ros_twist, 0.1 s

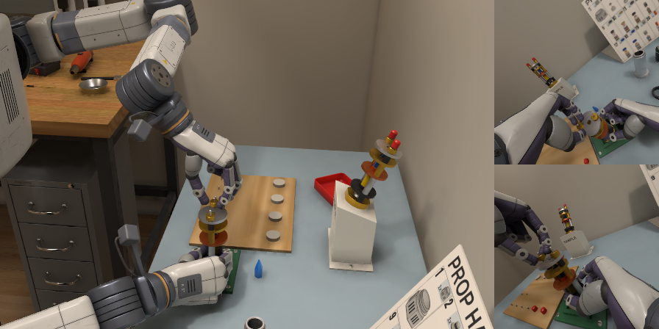R 539 -107 864, 5 93 -36, 99 -1 12, 7, tips 22 31 124, 17 63 125, 6 43 72, -10 40 64, -21 39 58. L 538 -82 967, 2 1 -100, -100 2 -2, 14, tips 16 -32 124, 24 -61 125, 6 -61 126, -10 -43 56, -22 -41 51. Base. Camera 677 -840 1475, -9 86 -50, 99 11 1

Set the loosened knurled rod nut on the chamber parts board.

right_twist: {linear: {x: 0.000, y: 0.000, z: 0.000}, angular: {x: 0.00, y: 0.00, z: 0.00}}
right_gripper: {position: 0.008}
right_thumb: {thumb_x: 0.000, thumb_y: 0.000, thumb_z: 0.000}
right_index: {index_x: 0.000, index_y: 0.000, index_z: 0.000}
right_middle: {middle_x: 0.000, middle_y: 0.000, middle_z: 0.000}
right_ring: {ring_x: 0.000, ring_y: 0.000, ring_z: 0.000}
right_little: {little_x: 0.000, little_y: 0.000, little_z: 0.000}
left_twist: {linear: {x: 0.005, y: -0.002, z: 0.000}, angular: {x: -0.07, y: 0.02, z: -1.83}}
left_gripper: {position: 0.015}
left_thumb: {thumb_x: 0.000, thumb_y: 0.000, thumb_z: 0.000}
left_index: {index_x: 0.000, index_y: 0.000, index_z: 0.000}
left_middle: {middle_x: 0.000, middle_y: 0.011, middle_z: -0.011}
left_ring: {ring_x: 0.000, ring_y: 0.000, ring_z: 0.000}
left_little: {little_x: -0.001, little_y: 0.010, little_z: 0.001}
cmd_vel: {linear: {x: 0.000, y: 0.000}, angular: {z: 0.00}}
